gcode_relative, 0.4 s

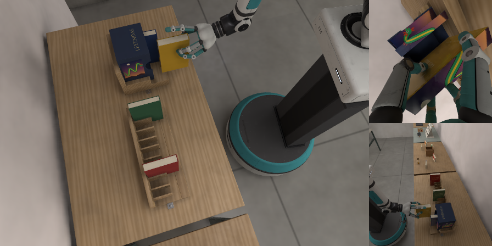R 644 -143 200, 92 12 -37, -12 99 0, 27, tips 0 -22 145, 89 -29 145, 11 18 144, -10 18 145, -89 -29 145. Base. Camera 724 473 1039, -6 -34 -94, -99 14 2

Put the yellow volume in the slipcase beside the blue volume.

G91 G1 X1.2 Y-24.0 Z0.8 A0.0 B0.0 C0.0 S12.0
M100 (middle) 1.1 -0.1 1.0
M100 (ring) -1.1 -0.1 0.0
